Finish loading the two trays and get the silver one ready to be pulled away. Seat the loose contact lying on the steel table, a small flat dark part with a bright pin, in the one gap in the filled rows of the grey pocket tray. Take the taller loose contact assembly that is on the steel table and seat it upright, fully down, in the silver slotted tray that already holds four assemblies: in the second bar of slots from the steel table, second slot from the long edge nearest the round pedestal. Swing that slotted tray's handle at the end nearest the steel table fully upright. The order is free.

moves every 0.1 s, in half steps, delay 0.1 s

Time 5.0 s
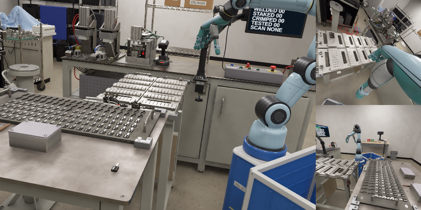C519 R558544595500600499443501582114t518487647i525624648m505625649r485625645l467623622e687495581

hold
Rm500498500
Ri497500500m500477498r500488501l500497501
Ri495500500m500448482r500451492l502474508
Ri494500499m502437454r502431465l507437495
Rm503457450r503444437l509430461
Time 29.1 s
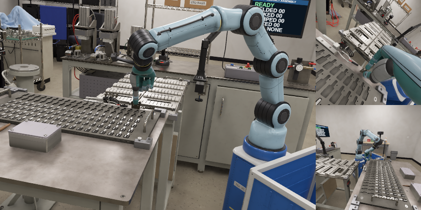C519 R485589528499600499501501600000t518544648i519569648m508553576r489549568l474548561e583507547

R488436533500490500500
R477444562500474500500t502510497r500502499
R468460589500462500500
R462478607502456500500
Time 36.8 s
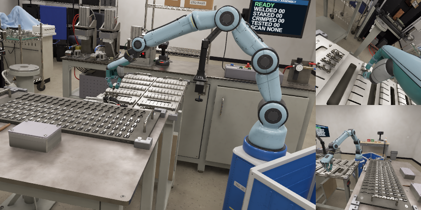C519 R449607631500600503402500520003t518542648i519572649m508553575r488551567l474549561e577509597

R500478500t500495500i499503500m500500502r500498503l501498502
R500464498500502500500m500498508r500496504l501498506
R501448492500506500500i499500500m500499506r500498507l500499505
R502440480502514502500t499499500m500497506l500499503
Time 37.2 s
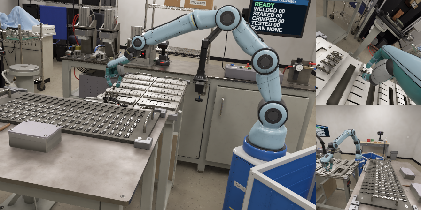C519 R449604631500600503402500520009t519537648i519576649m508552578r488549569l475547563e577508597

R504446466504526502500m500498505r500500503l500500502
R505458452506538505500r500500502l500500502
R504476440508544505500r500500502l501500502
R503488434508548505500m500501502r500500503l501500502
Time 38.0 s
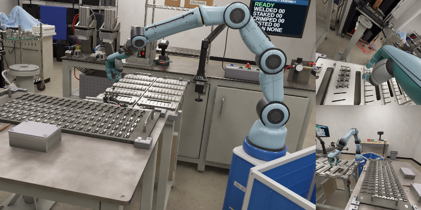C519 R450593615498600508418493558009t518536648i518576649m508550587r488548578l475547570e582505584

R502502430508548505500m500501501
R504504430508548505500
R504504430508546505500
R504504428508546505500
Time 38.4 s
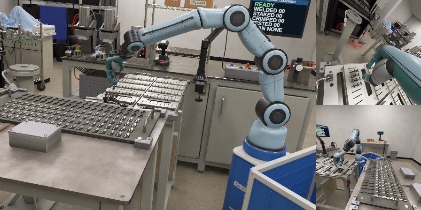C519 R451593603497599513438488578009t518536648i518576649m508551588r488548578l474547570e578508576

R504504430508548505500
R502504430506548503500
R504506428506548503500
R504506428506548503500
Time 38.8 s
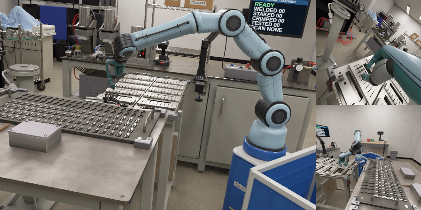C519 R451594592498598518463482591009t518536648i518575649m508551588r488548578l474547570e571513568

R504508428508548505500
R504512430508548503500
R503522436506548503500
R502534444506546503500
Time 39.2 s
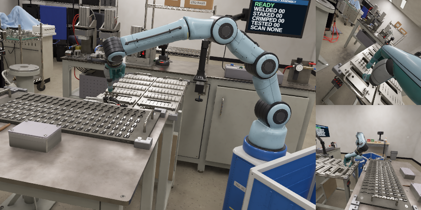C519 R452594580500598522490478597009t518536648i518575649m508551588r488548578l474547570e562520560

R501554458504538502500
R499568472502528502500
R500572486
R501568492
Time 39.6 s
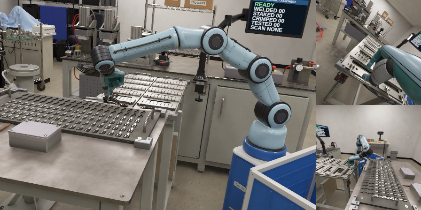C519 R452602572503597525514475596009t518536648i518575649m508551588r488548578l474547570e552531554

R502554498500502498500
R502538498
R502522500
hold
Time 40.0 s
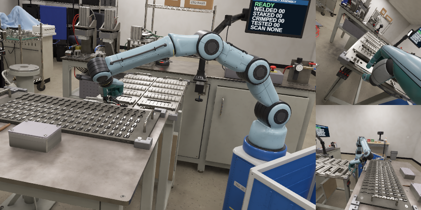C519 R452612571504597525517475595009t518536648i518575649m508551588r488548578l474547570e550535553

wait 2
R500500500
hold
Rt500503500i500498500
Rt500505500i500497500
Ri500497500
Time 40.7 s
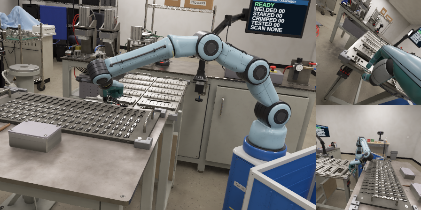C519 R453613571504597525517475595009t518537648i518575649m508551588r488548578l474547570e549536553

Rt500504500i500497500
Rt500504500i500497500
Rt500504500i500496500
Rt500502500
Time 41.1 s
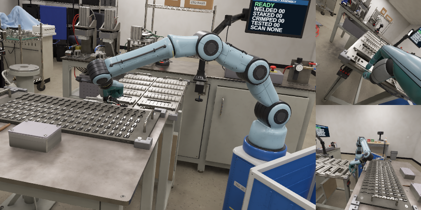C519 R453613571504597525517475595001t518542648i519571649m508551588r488548578l474547570e549536553

Rt500499500i501496500
Ri501495500
hold
Ri501494500
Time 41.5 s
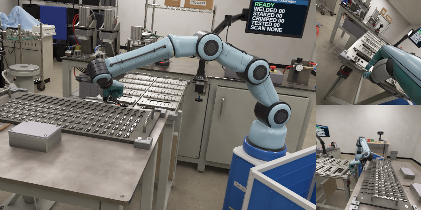C519 R453613571504597525517475595000t518542648i519568650m508551588r488548578l474547570e549536553

Ri501493500
Rt500505499i500495498
Rt501509497i501492496m500500497r500500497l501500498
Rt501512496i502490495m500500496r500500496l501500497
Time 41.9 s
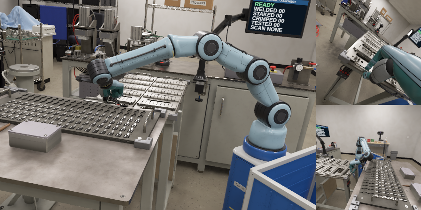C519 R453613571504597525517475595000t518542648i519565650m508551588r488548578l474547570e549536553

R502498500494500501500m500500496
R502490502488500503500m500500496r500500497l501501497
R501482506481500504500t500508498m500500496r500500497l501501497
R503480508475500505500m500500496r500500497
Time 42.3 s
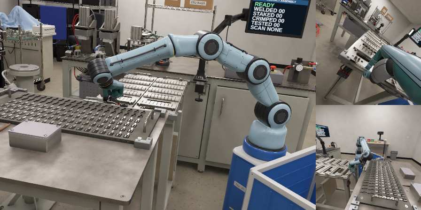C519 R453613571504597522517478596000t518545647i520564649m508552583r488548574l475547567e550535554

R505476511471500505500m500500496r500501497l500500497
R504476515469500505500m500500496r500501497
R504478517469500505500r500501497l500500497
R504478519469500507500m500501498r499501497l500501498
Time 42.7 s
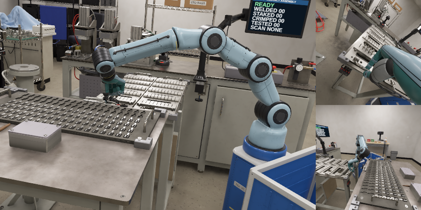C519 R453610572501600507517493598000t518546647i520564649m508552578r489548570l475548563e554529559

R504480521469500507500
R504484521469500507500m500502498r499502498l500501499
R504486523471500505500
R505488525471500505500
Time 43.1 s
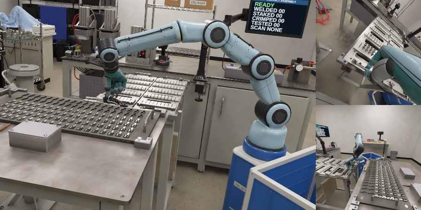C519 R454608575497599489517512598000t518546647i520564649m508553575r488550567l474549561e558524565

R505490525473500505500
R503490525475500505500
R502492518479500504500
R502494516484500502500
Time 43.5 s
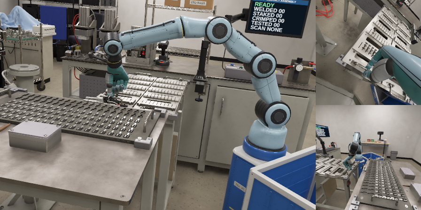C519 R454607578495596473517528595000t518547647i520564649m508554574r488551567l474549561e561520571

hold
hold
Rt502508497i501492497
hold
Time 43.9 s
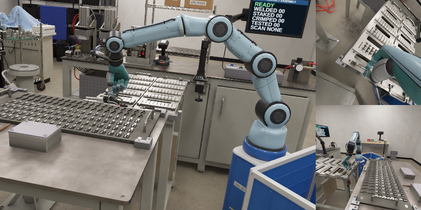C519 R454606579494594466516535592000t518546647i520563649m508554574r488551567l474549561e562519574

hold
R502496504t501504499i501496499
R502498504t499500500i501500500
Rt500499500i500501500
R502496502
Rt500501500i499501500
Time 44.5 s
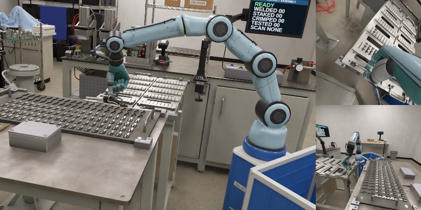C519 R454606580493594466516535592000t518543648i521564649m508554574r488551567l474549561e562519574

R500494500t500501500i499502500
R500486500t500497499i499506499m500500501r500500501l500500501
R502476500t500492499i498512500m500500502r500497503l501497503
R502456500t500487499i498515500m500498508r500498507l501498506
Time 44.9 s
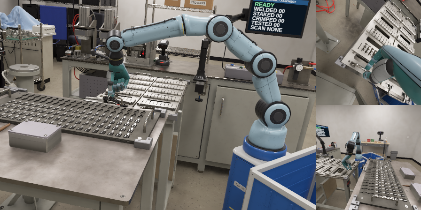C519 R454605580494594466516535592001t518541648i519567649m508554575r488550567l474549561e562519574

R500440498t500489501m500498510r500499505l500499504
R500424500t500495501m499500506r500500503l500500503
R500416500i500501501m499501504r500500502l500500502
R500412500m500500503r500500502
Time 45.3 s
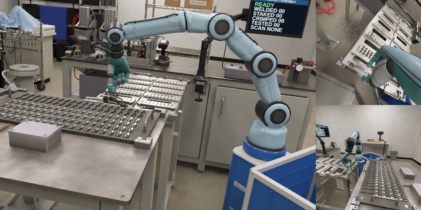C519 R454596580493594466516535592021t517529648i518582649m508552584r488548573l474547566e564517574

R500414500m500499504r500500502l501500502
R500424500m500500502r500500502l501500502
R500436500m500500501r500500503
R500460500m500500501l500500502
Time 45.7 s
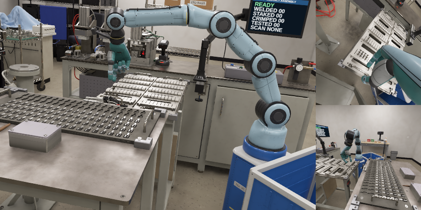C519 R454581580493594466516535592020t517529648i518582650m508552588r488548576l475547569e565514574

R500480500r500500502
hold
hold
hold
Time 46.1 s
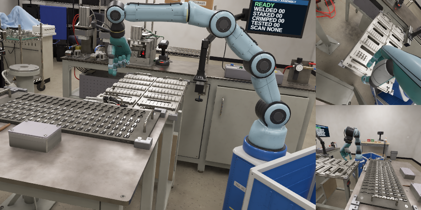C519 R454576580494594466516535592020t517529648i518582650m508551588r488548579l474547571e565514574

hold
hold
hold
hold
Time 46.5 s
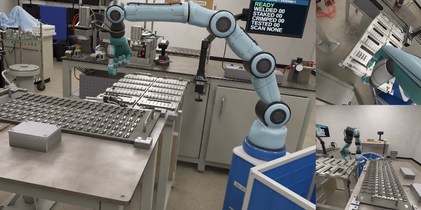C519 R454576580494594466516535592020t517529648i518582650m508551588r488548579l474547571e565514574

hold
hold
hold
hold
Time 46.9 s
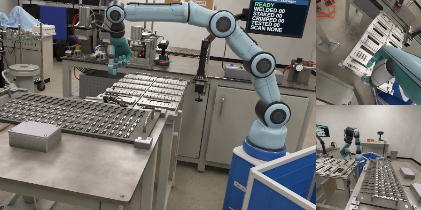C519 R454576580494594466516535592020t517529648i518582650m508551588r488548579l474547571e565514574

done
